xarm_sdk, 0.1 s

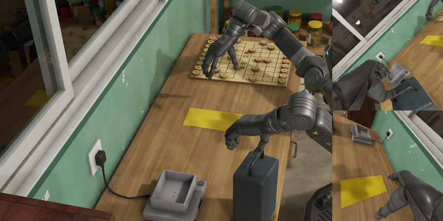R 452 -402 182, 0 0 -100, 100 0 0, 96, tips 15 -12 123, 21 106 124, 4 106 125, -13 107 122, -28 104 102. L 698 89 269, 11 -18 -98, -49 84 -21, 44, tips 15 -17 124, 21 -76 125, 4 -76 125, -12 -77 122, -27 -79 109. Camera 1343 969 1153, -35 -74 -57, -88 47 -7
right.set_servo_cartesian([452.4, -401.7, 182.4, -180.0, -0.2, 89.9])
right.set_gripper_position(850)
right.move_thumb(14.9, -12.0, 123.1)
right.move_index(21.1, 105.6, 124.2)
right.move_middle(3.9, 106.3, 125.3)
right.move_ring(-12.6, 106.7, 121.6)
right.move_little(-28.2, 104.4, 102.2)
left.set_servo_cartesian([698.1, 88.8, 269.1, -167.9, 0.2, -149.7])
left.set_gripper_position(386)
left.move_thumb(15.0, -17.3, 124.4)
left.move_index(21.0, -75.7, 125.1)
left.move_middle(4.1, -76.0, 125.1)
left.move_ring(-12.4, -77.0, 121.7)
left.move_little(-27.4, -78.9, 108.7)

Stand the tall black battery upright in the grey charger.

right.set_servo_cartesian([452.4, -401.6, 182.1, -180.0, -0.2, 89.9])
left.set_servo_cartesian([676.7, 102.2, 257.1, -168.1, 0.1, -149.7])
left.move_thumb(15.4, -17.5, 124.0)
left.move_index(20.9, -76.7, 125.4)
left.move_middle(4.1, -76.2, 125.2)
left.move_ring(-12.4, -77.2, 121.6)
